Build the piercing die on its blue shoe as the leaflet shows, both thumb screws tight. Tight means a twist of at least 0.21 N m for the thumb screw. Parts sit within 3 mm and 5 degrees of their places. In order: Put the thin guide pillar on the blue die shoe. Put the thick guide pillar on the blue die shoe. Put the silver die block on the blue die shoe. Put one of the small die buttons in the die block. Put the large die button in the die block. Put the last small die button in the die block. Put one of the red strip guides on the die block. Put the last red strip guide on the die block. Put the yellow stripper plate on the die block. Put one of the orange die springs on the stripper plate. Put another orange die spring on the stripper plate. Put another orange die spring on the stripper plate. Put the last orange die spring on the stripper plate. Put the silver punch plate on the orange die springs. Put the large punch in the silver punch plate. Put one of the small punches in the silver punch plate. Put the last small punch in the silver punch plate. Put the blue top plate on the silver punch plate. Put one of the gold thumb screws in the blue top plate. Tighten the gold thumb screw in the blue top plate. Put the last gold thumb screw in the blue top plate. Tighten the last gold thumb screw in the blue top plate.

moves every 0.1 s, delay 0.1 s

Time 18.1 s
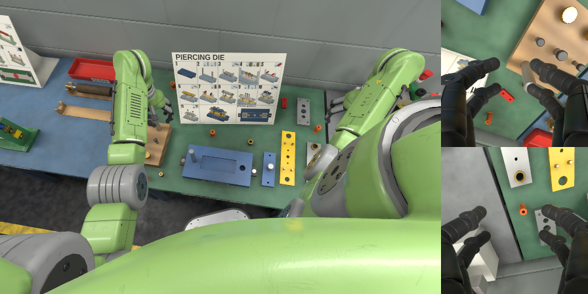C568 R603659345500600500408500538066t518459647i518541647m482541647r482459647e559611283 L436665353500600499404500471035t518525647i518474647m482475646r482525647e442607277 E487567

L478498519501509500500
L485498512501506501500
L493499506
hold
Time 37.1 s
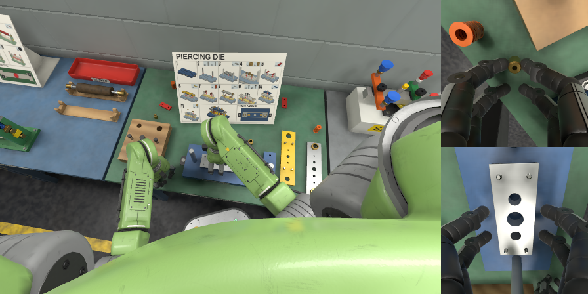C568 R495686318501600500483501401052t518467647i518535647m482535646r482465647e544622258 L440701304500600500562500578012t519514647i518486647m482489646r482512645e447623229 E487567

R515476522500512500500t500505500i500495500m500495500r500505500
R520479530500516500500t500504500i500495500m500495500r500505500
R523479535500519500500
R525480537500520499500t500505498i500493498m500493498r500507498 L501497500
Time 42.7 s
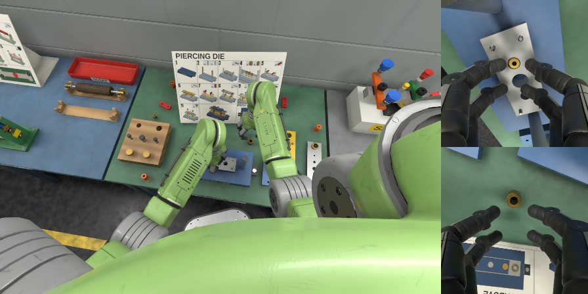C568 R528692347500600500402500480033t518476647i518524647m482525646r482475647e540627271 L490690316502600501547498588028t519523647i518479646m482482646r482518646e452626248 E487567

L492468503500494500500t500498500i500499501
R500499498 L488460505499491500500i500504500
L482456507499487500500t500497500r500501500
L478456510500484500500i500504499
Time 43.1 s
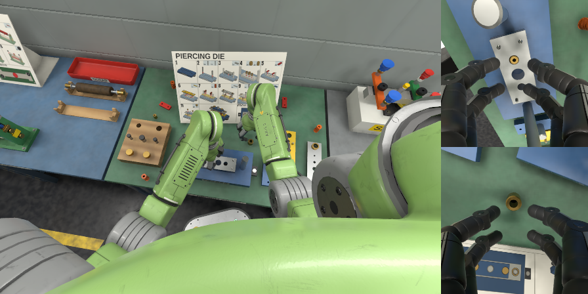C568 R528692347500600500402500480033t518476647i518524647m482525646r482475647e540627271 L487676318502600501538498593030t519522647i518476647m482480646r482520647e451621248 E487567

L473465512499481501500
L469475514499477501500
L463483518499472501500
L458488521499469501500
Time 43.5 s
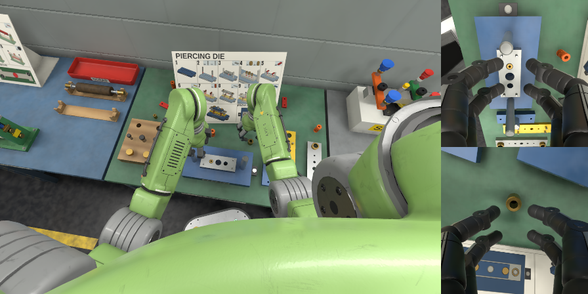C568 R528692347500600500402500480033t518476647i518524647m482525646r482475647e540627271 L474663324502600502508498600026t519521647i518479646m482480646r482521647e450617252 E487567

L455492521499467501500
L454493521499466501500
L455493521499467501500
L459493519500469501500
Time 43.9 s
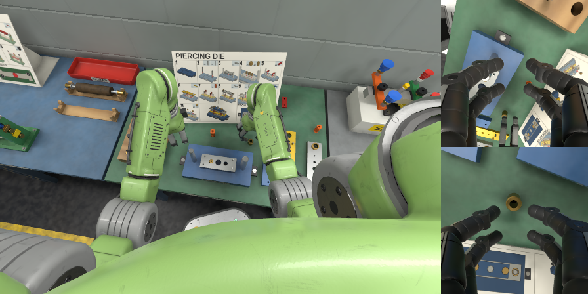C568 R528692347500600500402500480033t518476647i518524647m482525646r482475647e540627271 L455660333501600500460500592026t519521647i518479646m482480646r482521647e447616260 E487567

L465495516500474501500
L472497513500480501500
L480500508500485501500
L487501505500490501500
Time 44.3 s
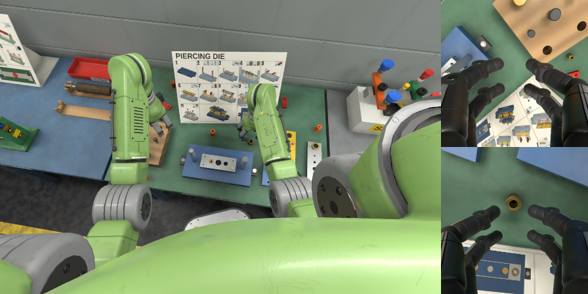C568 R528692347500600500402500480033t518476647i518524647m482525646r482475647e540627271 L441658340501600500430501571026t519521647i518479646m482480646r482521647e444615266 E487567

L494500502500495501500
hold
hold
hold
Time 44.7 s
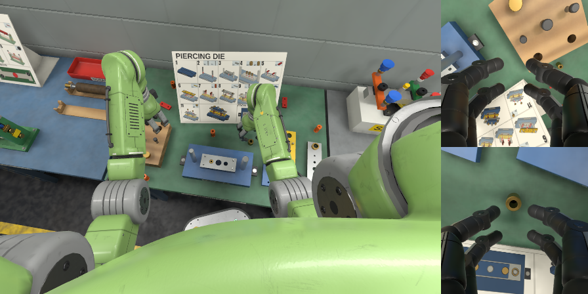C568 R528692347500600500402500480033t518476647i518524647m482525646r482475647e540627271 L439658341500600499425500566026t519521647i518479646m482480646r482521647e444615267 E487567

hold
hold
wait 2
R500506499
R500513499
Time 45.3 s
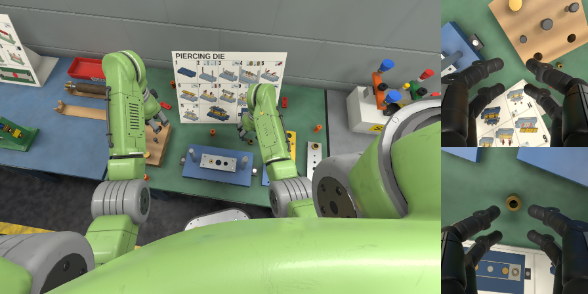C568 R528693347500600500402500480033t518476647i518524647m482525646r482475647e540628271 L439658341500600499425500567026t519521647i518479646m482480646r482521647e444615267 E487567

R501516499
R501515499t500503500i500497500m500498500r500503500
R500511499t500505500i500495500m500495500r500505500
R500505499t500505500i500495500r500505500
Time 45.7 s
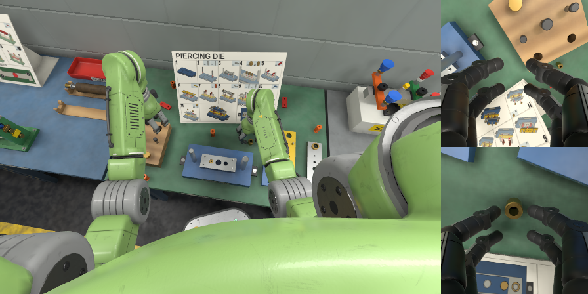C568 R528700347500600499402500480028t518478647i518522647m482523646r482477647e540629271 L439658341500600499425500567026t519521647i518479646m482480646r482521647e444615267 E487567

R500501499t500505500i500495500m500495500r500505500
R500500499t500505500i500495500m500495500r500505500
Rm500495500r500505500
Rt500502499i500496499m500497499r500504499
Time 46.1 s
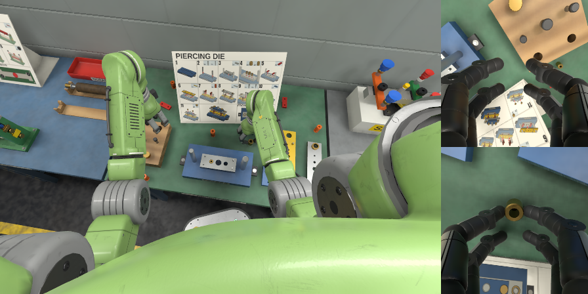C568 R528700347500600500402500480019t518483647i518518647m482517646r482483647e540629272 L439658341500600499425500567026t519521647i518479646m482480646r482521647e444615267 E487567

Rt500504498i500493497m500496498r500505498
hold
Rt500506499i500492498m500496499r500505499
Rt500506498r500503499
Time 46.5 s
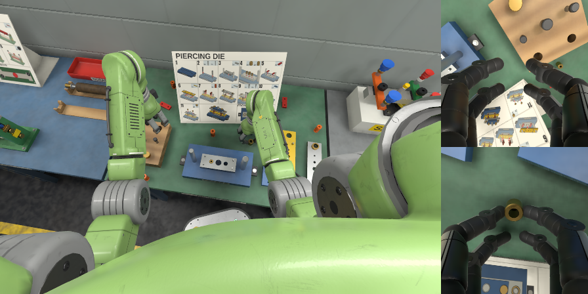C568 R528700347500600500402500480018t518483647i518517646m482513645r482488645e540629271 L439658341500600499425500567026t519521647i518479646m482480646r482521647e444615267 E487567

hold
R500499499
R500498499
R499495498
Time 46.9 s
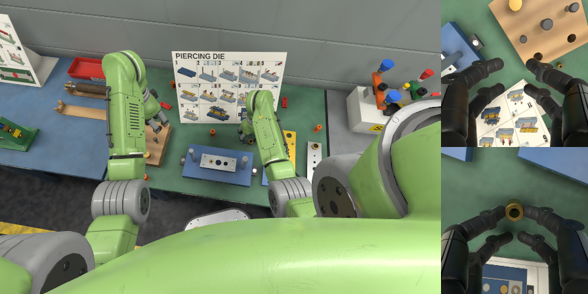C568 R528700347500600500402500480018t518484646i518517647m482511644r482490644e540629271 L439658341500600499425500567026t519521647i518479646m482480646r482521647e444615267 E487567

R495490495
R489485491
R481480485 L501499498
R473477479
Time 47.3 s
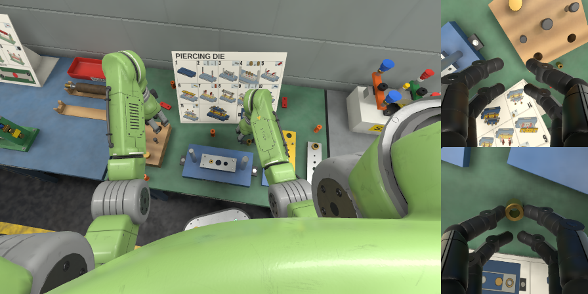C568 R523694343500600500402500480018t518484646i518517647m482511644r482490644e540628268 L439658341500600499425500567026t519521647i518479646m482480646r482521647e444615266 E487567

R467479474
R463483471e502494487
R460489469e502496489
R460493470e502498492
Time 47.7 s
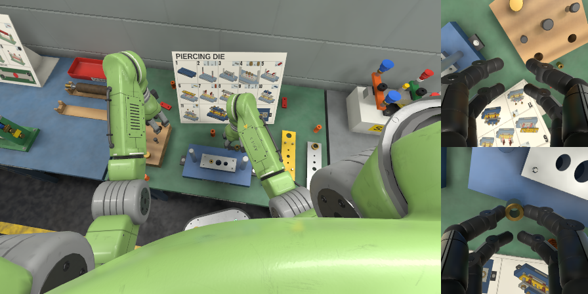C568 R508688332501600501402501480018t518484646i518517647m482511644r482490644e541627262 L439659341500600499425500567026t519521647i518479646m482480646r482521647e444616267 E487567

R464498472e502501495
R470500477e501502498
R479502483e500502499
R486501489
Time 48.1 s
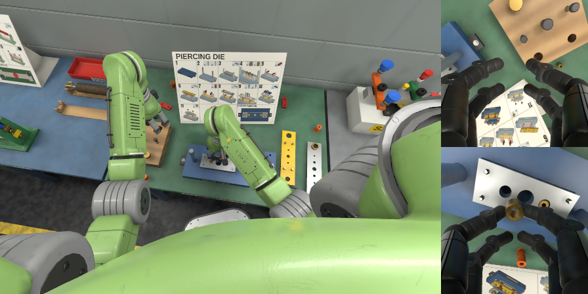C568 R495687322501600500402501480018t518484646i518517647m482511644r482490644e542627261 L439659341500600499425500567026t519521647i518479646m482480646r482521647e444615267 E487567

R493501494t500505499i500491497 L500500499
hold
hold
hold
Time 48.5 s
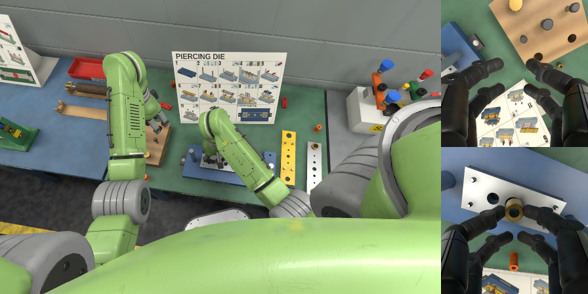C568 R493687321500600500402500480018t518483647i518517647m482511644r482490644e541627261 L439659341500600499425500567026t519521647i518479646m482480646r482521647e444615267 E487567

R501500500500500501500
R501502500t500505498i500492497r500499500
R501503500m500501500
R501503499i500493497
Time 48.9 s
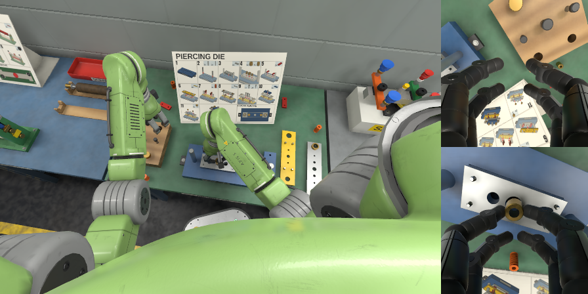C568 R494688321500600500402500480018t518483647i518517647m482511644r482490644e541628261 L439659341500600499425500567026t519521647i518479646m482480646r482521647e444615267 E487567

R501503499i500492497m500500501
R500503499m500499500r500501500
R500503499
R500503499
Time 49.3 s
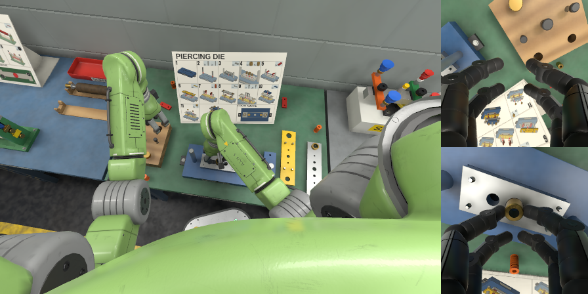C568 R494690321500600500402500480018t518483647i518517647m482511645r482490644e542628261 L439659341500600499425500567026t519521647i518479646m482480646r482521647e444615267 E487567

R500503499
R500502499
hold
hold
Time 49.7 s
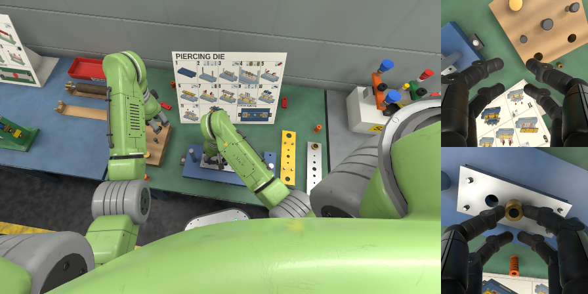C568 R494691321500600500402500480018t518483647i518517647m482511645r482490644e541628261 L439659341500600499425500567026t519521647i518479646m482480646r482521647e444615267 E487567

Rt500503499i500496499 L491499495501496500500
Rt500499500i500499500 L481500491501492500500
R500500499i500501500m500501500r500499500 L470500486500488500500
Rt500498500i500502500m500502500r500498500 L462500483500485500500
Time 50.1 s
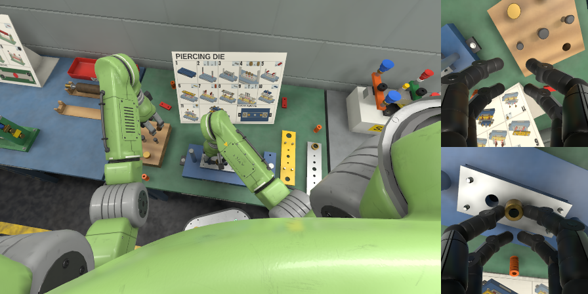C568 R494691321500600500402499480020t518482647i518517647m482511645r482490644e541628261 L432659338500600500419500558026t519521647i518479646m482480646r482521647e442616264 E487567

Rt500498500i500503500m500503500r500497500 L455501480500482500500
Rt500497500i500503500m500504500r500496500 L451501478500480500500
Rt500492500i500508500m500510501r500490501 L450501477499479500500
R501499500t500496500i500505500m500506501r500494501 L451501478499480501500e489498495
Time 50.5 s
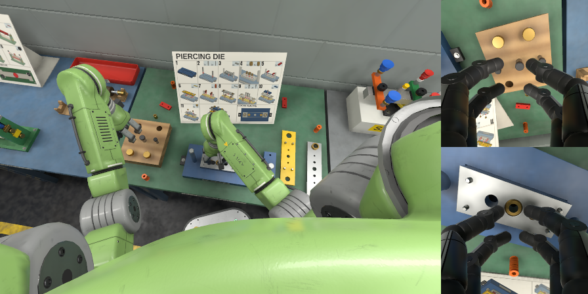C568 R494691321500600500402500480027t518478647i518521647m482516645r482485644e542628261 L411659329501600500406501533026t519521647i518479646m482480646r482521647e438618259 E487567

R501491501500499500500t500492500i500510500m500510502r500490502e500499500 L451501478500480501500e488497495
R502481504500497500500t500490500i500511500m500513501r500487502 L452500478500480501500
R504473509500493500500t500487500i500514500m500517501r500482501 L457500480499482501500
R507469516500489500500t500488500i500512500m500516500r500483500 L464500484500485501500
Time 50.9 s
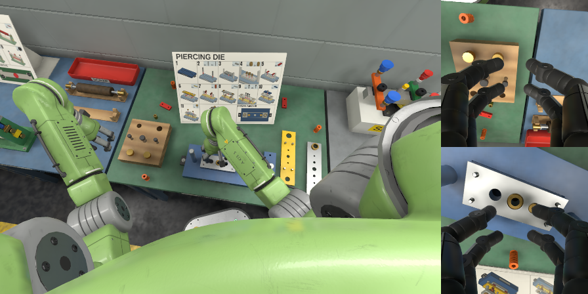C568 R495684324499600500403499475051t518466647i518533647m482530647r482471647e541627262 L391660320501600500400501505026t519521647i518479646m482480646r482521647e432617258 E487567

R510468525500483500500 L474500489500489501500
R512468533500478500500r500494500 L484500492500493501500
R513469536500475499500 L492499496500497501500
R514468537500474499500
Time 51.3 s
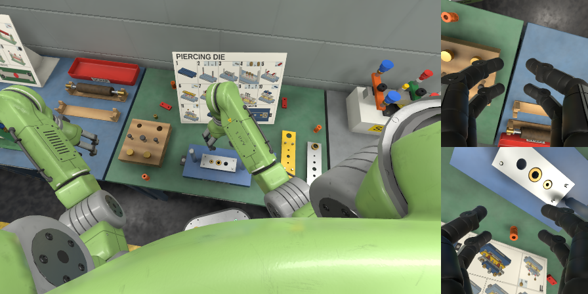C568 R499671337499600499415499447066t518459647i518541647m482540646r482460646e537621271 L383661317500600500400500493026t519521647i518479646m482480646r482521647e429617258 E487567

R514468537500474499500
R514468537501474500500
R514468536501474500500
R514468536501474499500
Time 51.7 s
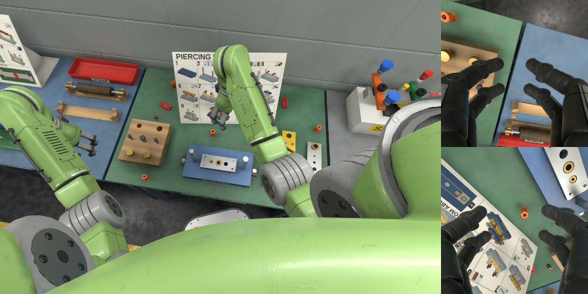C568 R505657353499600499441499419066t518459647i518541647m482540646r482460647e533611283 L383661316500600500400500493026t519521647i518479646m482480646r482521647e429618258 E487567

R514468536501474499500
R514468537501474500500
R514467537501474500500
R514468536501474500500
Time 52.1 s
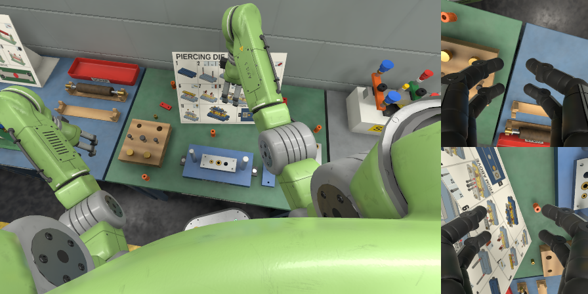C568 R510644369500600499476499403066t518459647i518541647m482540646r482460647e532599297 L383661316500600500400500493026t519521647i518479646m482480646r482521647e430618258 E487567

R513469535501475500500
R512471533501477500500
R511475529501480500500
R509481523501483500500e500485523
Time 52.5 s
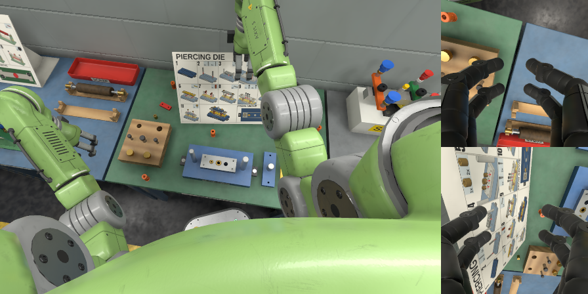C568 R515632383500600499511499401066t518459647i518541647m482540646r482460647e531586310 L383661316500600500400500493026t519521647i518479646m482480646r482521647e430618257 E487567

R507487516501487500500e500493517
R505492511501491500500
R503496505
R502498500501499500500
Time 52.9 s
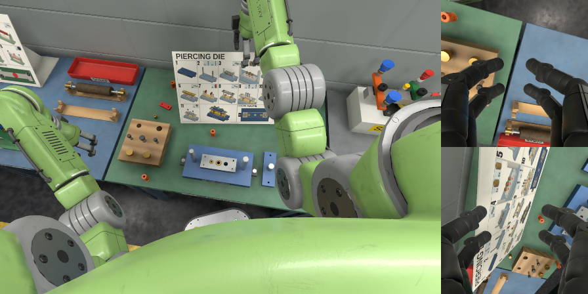C568 R517628389500600499525499403066t518459647i518541647m482540646r482460647e532583315 L383660316500600500400500493026t519521647i518479646m482480646r482521647e430617257 E487567

hold
hold
hold
hold
R501500500
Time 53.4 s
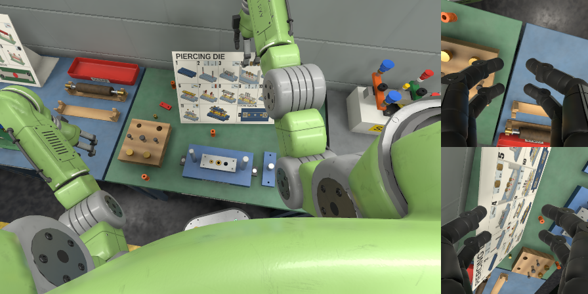C568 R517628389500600500525500403066t518459647i518541647m482540646r482460647e532583315 L383660316500600500400500493026t519521647i518479646m482480646r482521647e429617257 E487567

hold
hold
hold
B502500496
B507500485
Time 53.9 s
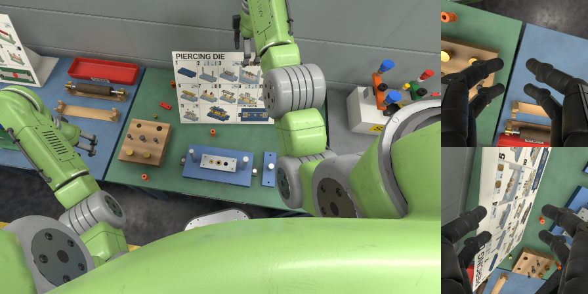C568 R518628389500600500525500403066t518459647i518541647m482540646r482460647e532583315 L383660316500600500400500493026t519521647i518479646m482480646r482521647e430617258 E487567

B513500468
B520500452
L502500503499500500500 B526499441
B529499434
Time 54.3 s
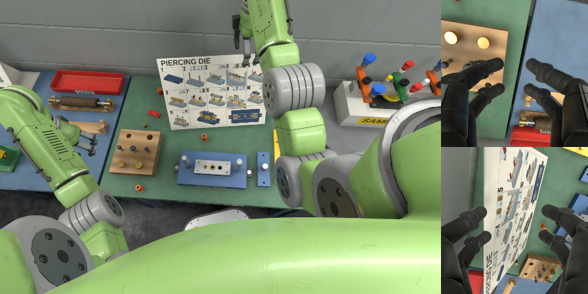C568 R518628390500600500525500403066t518459647i518541647m482540646r482460647e532583317 L383660317500600500400500493026t519521647i518479646m482480646r482521647e430617259 E487567

B530498431
B529499433
B526499439
R502498495 B520499450
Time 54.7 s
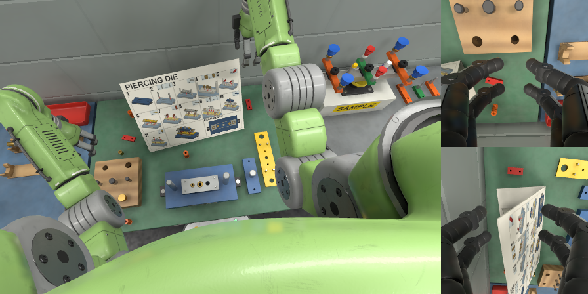C568 R518628389500600500525500403066t518459647i518541647m482540646r482460647e532583314 L383660316500600499400500493026t519521647i518479646m482480646r482521647e430617256 E487567

B514499465
B508500481
hold
hold
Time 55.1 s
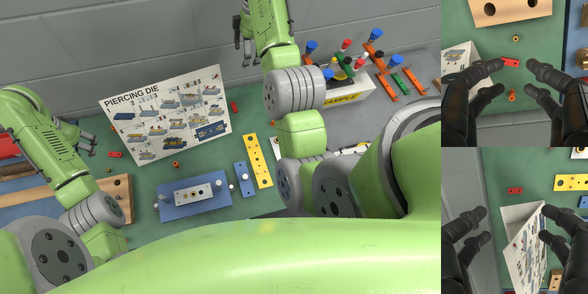C568 R517628389500600500525500403066t518459647i518541647m482540646r482460647e531583314 L383660315500600500400500493026t519521647i518479646m482480646r482521647e429617256 E487567

L499500498
hold
hold
hold
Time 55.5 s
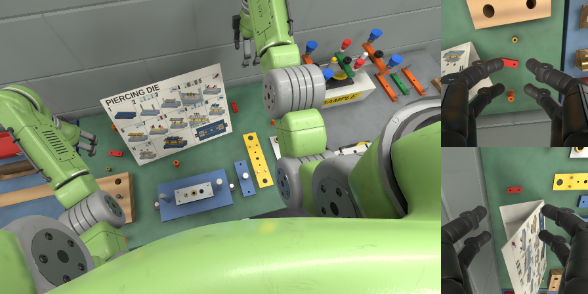C568 R518628389500600500525500403066t518459647i518541647m482540646r482460647e532583316 L383660316500600500400500493026t519521647i518479646m482480646r482521647e430617258 E487567

hold
hold
hold
R500508498 L500508498
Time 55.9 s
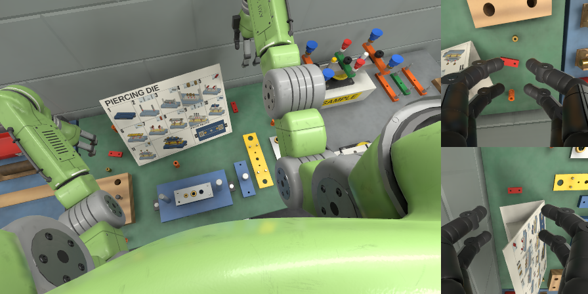C568 R518628389500600500525500403066t518459647i518541647m482540646r482460647e532583315 L383660316500600500400500493026t519521647i518479646m482480646r482521647e429617257 E487567

R500520499 L500518499
R500532499 L500528499
R500539499 L500535499
R501544499 L500540498
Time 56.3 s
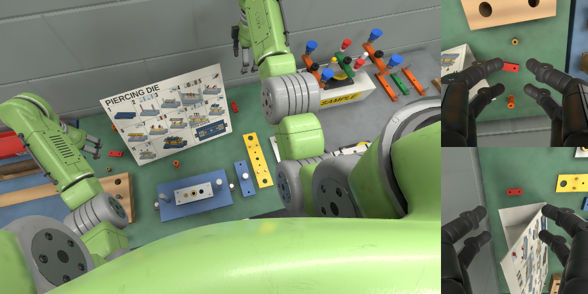C568 R517640389500600500525500403066t518459647i518541647m482540646r482459647e532591315 L383672316500600499400500493026t519521647i518479646m482480646r482521647e430623257 E487567

R501547498 L500542497
R500549498 L500539497
R500549498 L500533498
R500548498 L500523499
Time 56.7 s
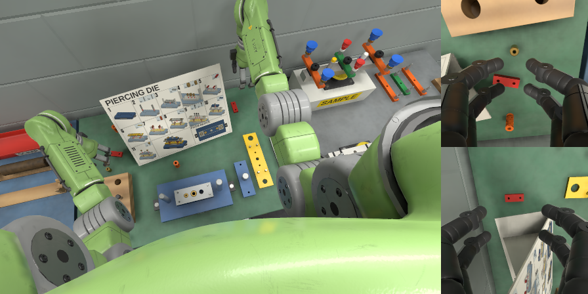C568 R517661389500600499525499403066t518459647i518541647m482540646r482459647e532602314 L382688315500600499400500493026t519521647i518479646m482480646r482521647e431628256 E487567

R500548499 L501515499
R500549499 L501507499
R500547499 L501502499
R500542498
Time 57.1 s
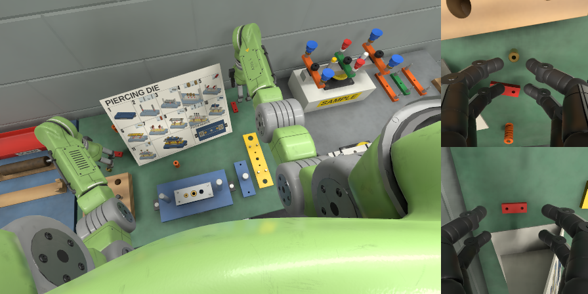C568 R517683389500600499525499403066t518459647i518541647m482540646r482459647e532610314 L382693315500600500400500493026t519521647i518479646m482480646r482521647e431630255 E487567

R500535499
R500526499
R501517499501499500500
R501508499
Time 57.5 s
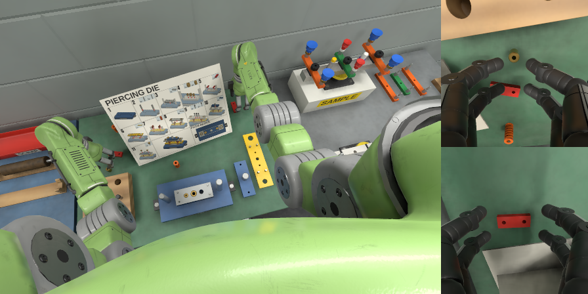C568 R517695389500600499525499403066t518459647i518541647m482540646r482459647e531613315 L382693315500600500400500493026t519521647i518479646m482480646r482521647e431630255 E487567

hold
hold
hold
hold
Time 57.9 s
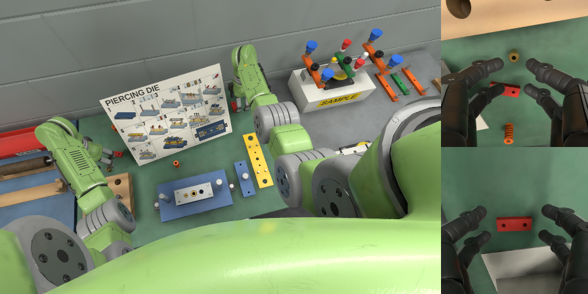C568 R517696389500600500525500403066t518459647i518541647m482540646r482459647e531614315 L382693315500600500400500493026t519521647i518479646m482480646r482521647e431630255 E487567

L501506499
L501514499
L501517499
L500514499501499500500t500497500i500502500m500502500r500497500
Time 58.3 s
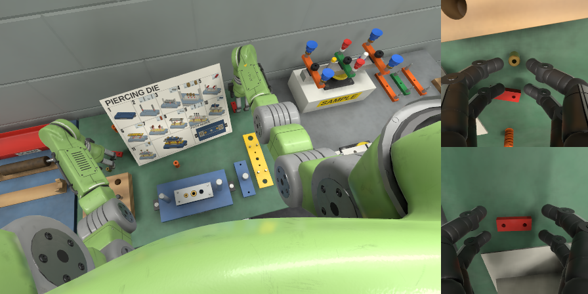C568 R517696389500600500525500403066t518459647i518541647m482540646r482459647e531614315 L383698315500600499400500493026t519521647i518479646m482480646r482521647e431631255 E487567

L500509499t500495500i500505500m500507500r500495500
L501505499t500495500m500504500
Lt500495500i500505500m500504500r500495500
Lt500495500i500505500m500504500r500495500
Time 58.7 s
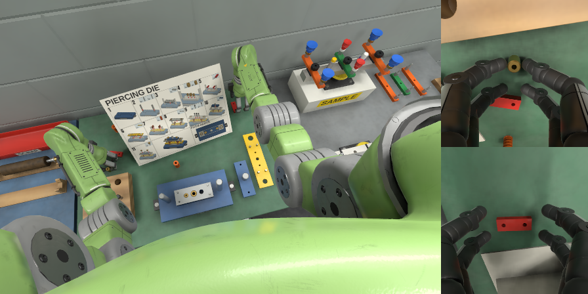C568 R517696389500600500525500403066t518459647i518541647m482540646r482459647e531614315 L383701315500600500400500492015t519515647i518484646m482484646r482516647e431632255 E487567

Li500505500
Lt500498499i500503499m500502499r500497499
Lt500496498i500507497m500504498r500495498
hold
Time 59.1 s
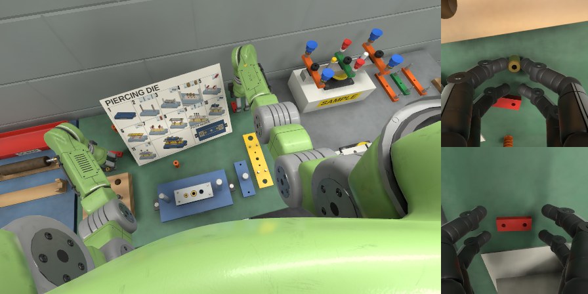C568 R517696389500600500525500403066t518459647i518541647m482540646r482459647e531614315 L383700315500600500400500492012t519514647i518485647m482488645r482511646e431632255 E487567

Lt500494498i500508497m500504499r500495498
Li500507498
hold
Li500506498r500501500
